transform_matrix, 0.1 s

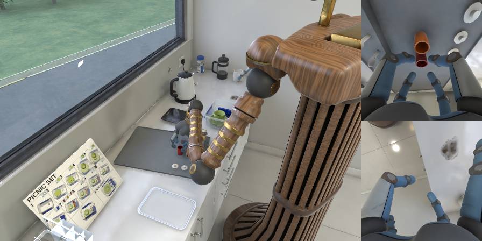R 695 -539 168, -1 2 -100, 85 -53 -2, 53, tips 0 -37 179, 146 0 158, 0 36 179, -146 0 157. L 513 340 73, 18 26 -95, -98 11 -16, 54, tips 0 37 179, 37 0 179, 0 -37 179, -36 0 179. Base. Camera -478 1032 1102, 67 -47 -57, -59 -81 -2
right matrix: 0.531 0.847 -0.011 0.695 0.847 -0.531 0.018 -0.539 0.010 -0.019 -1.000 0.168; gripper: 0.053; thumb: 0.000 -0.037 0.179; index: 0.146 0.000 0.158; middle: 0.000 0.036 0.179; ring: -0.146 0.000 0.157
left matrix: -0.067 -0.981 0.183 0.513 -0.960 0.114 0.256 0.340 -0.272 -0.159 -0.949 0.073; gripper: 0.054; thumb: 0.000 0.037 0.179; index: 0.037 0.000 0.179; middle: 0.000 -0.037 0.179; ring: -0.036 0.000 0.179
base: 0.000 0.000 0.000

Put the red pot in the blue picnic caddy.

right matrix: 0.531 0.847 -0.012 0.695 0.847 -0.531 0.018 -0.539 0.009 -0.019 -1.000 0.168
left matrix: -0.069 -0.980 0.184 0.512 -0.961 0.115 0.252 0.340 -0.268 -0.160 -0.950 0.056; ring: -0.037 0.000 0.179
